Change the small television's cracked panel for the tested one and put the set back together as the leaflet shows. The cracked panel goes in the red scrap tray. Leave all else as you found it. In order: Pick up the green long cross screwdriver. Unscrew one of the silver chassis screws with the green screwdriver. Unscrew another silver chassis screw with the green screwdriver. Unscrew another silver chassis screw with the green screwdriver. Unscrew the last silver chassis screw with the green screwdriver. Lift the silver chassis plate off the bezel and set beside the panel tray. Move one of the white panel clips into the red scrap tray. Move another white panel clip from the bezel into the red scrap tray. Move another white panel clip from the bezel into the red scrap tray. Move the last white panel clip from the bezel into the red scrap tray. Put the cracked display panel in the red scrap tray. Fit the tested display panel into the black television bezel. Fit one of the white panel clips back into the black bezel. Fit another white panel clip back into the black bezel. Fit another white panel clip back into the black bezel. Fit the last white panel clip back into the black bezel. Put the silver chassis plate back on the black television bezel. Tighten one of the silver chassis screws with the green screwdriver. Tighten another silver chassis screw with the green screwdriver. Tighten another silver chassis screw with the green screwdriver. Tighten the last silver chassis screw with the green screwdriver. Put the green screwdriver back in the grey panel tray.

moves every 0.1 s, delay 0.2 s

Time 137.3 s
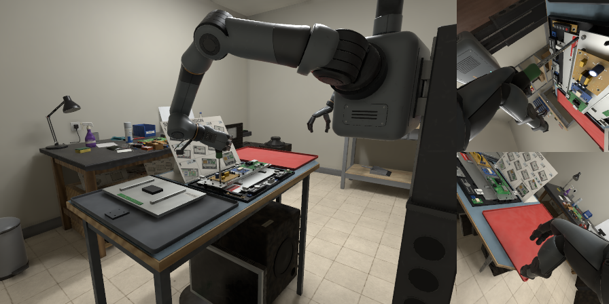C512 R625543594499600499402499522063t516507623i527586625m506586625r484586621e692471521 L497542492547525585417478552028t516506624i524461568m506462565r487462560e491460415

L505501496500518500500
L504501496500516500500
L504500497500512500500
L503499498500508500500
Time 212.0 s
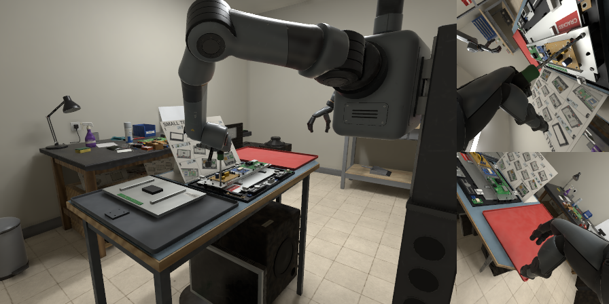C512 R625543594499600499402499522063t516507623i527586625m506586625r484586621e692471521 L479544492439520577421480442029t517506624i524460568m506461565r487462560e490465380

L494501493500481500500e500510498
L495501493500480500500e498507503
L495501493500480501500
L496502492500482501500
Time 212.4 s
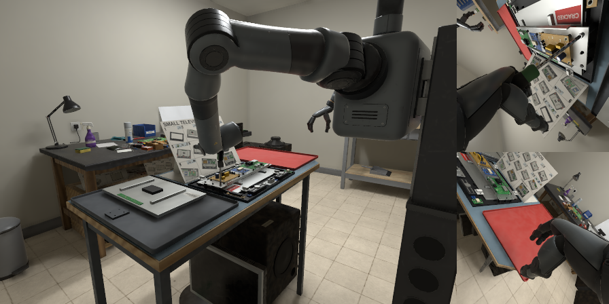C512 R625543594499600499402499522063t516507623i527586625m506586625r484586621e692471521 L475544488420520557440480423029t517506624i524460568m506461565r487462560e490472375

L498502494500488501500
hold
hold
L499502500500500500500
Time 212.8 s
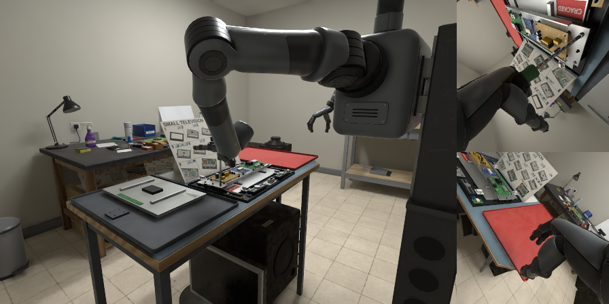C512 R625543594499600499402499522063t516507623i527586625m506586625r484586621e692470521 L474544485410520539458480412029t517506624i524460568m506461565r487462560e489474378

hold
L500502499
L500502499500499501500
L499501496500492501500
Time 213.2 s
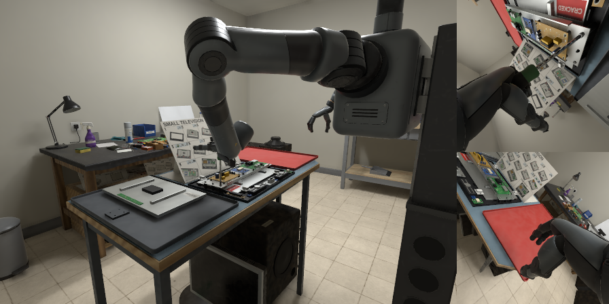C512 R625543594499600499402499522063t516507623i527586625m506586625r484586621e692470521 L474544485410520538458480412029t517506624i524460568m506461565r487462560e489474378

L498501493500485500500
L497502493500481501500
L497502493500480501500
L499502492500481501500
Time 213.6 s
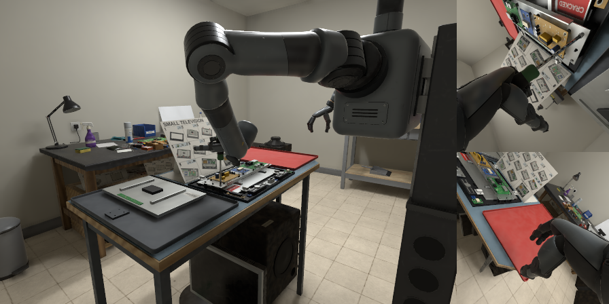C512 R625543594499600499402499522063t516507623i527586625m506586625r484586621e692470521 L473544482405520525471480406029t517506624i524460568m506461565r487462560e488475380

L499502491500481501500e497510521
Re500500500 L500502491500480501500
L501501492499480501500
L502501492499481501500
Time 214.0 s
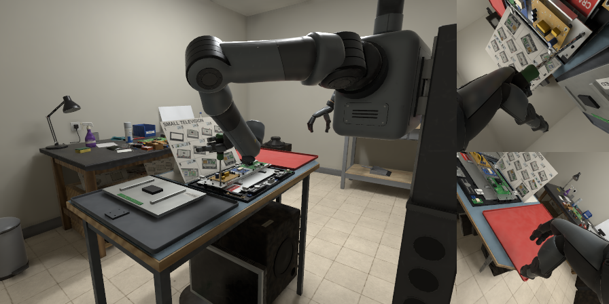C512 R625543594499600499402499522063t516507623i527586625m506586625r484586621e692471521 L472544478402520497499480402029t517506624i524460568m506461565r487462560e487480388

L502501492500481501500
L503501492500480500500
L503502491500480500500
L504502492500481501500
